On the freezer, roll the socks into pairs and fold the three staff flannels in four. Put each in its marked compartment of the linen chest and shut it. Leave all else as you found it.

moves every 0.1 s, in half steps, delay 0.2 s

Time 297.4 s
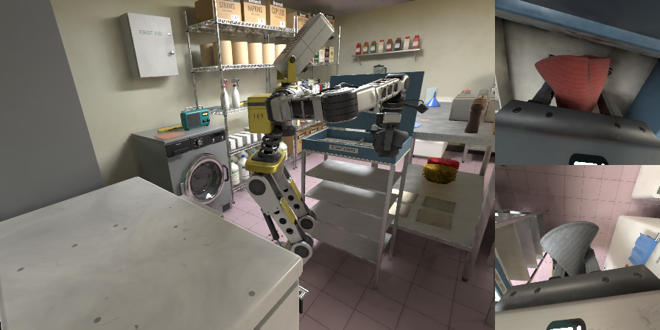C520 R617567459499600500457500409022e559521418 L689611600505600505573500432068e623541628

hold
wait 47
L500498500500500500509
hold
hold
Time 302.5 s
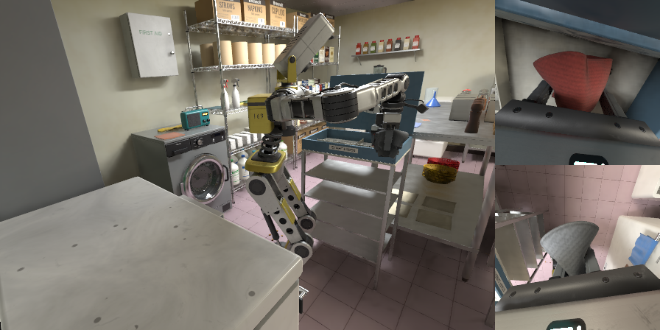C520 R617567459499600500457500409022e559521418 L689611600505600505573500432077e623541628

hold
L500500500500500500508
hold
L500498500500500500509
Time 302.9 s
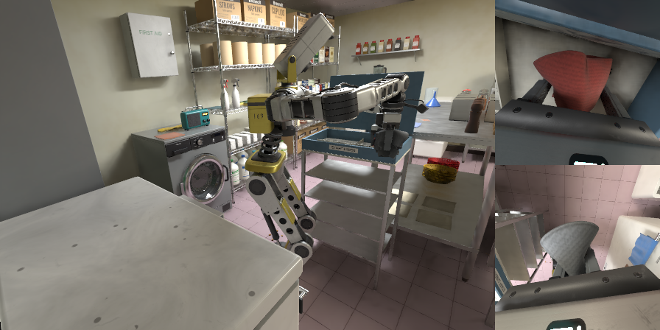C520 R617567459499600500457500409022e559521418 L689610600505600505573500432094e623540628

hold
L500498500
L500496500
L500492500
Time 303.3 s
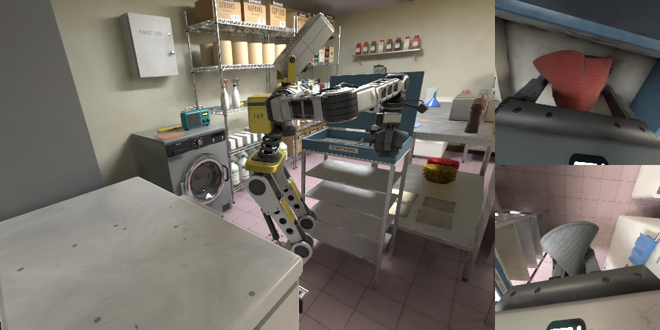C520 R617567459499600500457500409022e559521418 L689610600505600505573500432103e623540628

L498482498
L498474498500500500505
L498464498
L498454498
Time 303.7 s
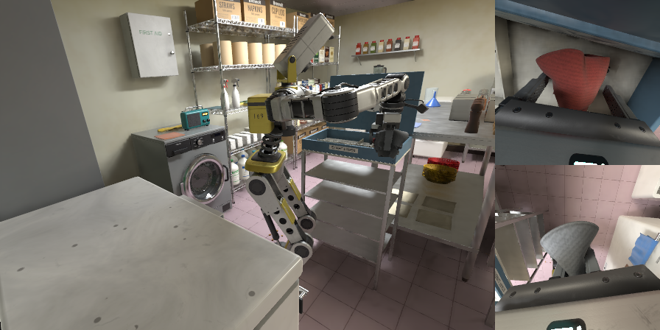C520 R617567459499600500457500409022e559521418 L689607599505600505573500432103e623540629

L497446497500500500497
L493440494
L495446495
L497458497
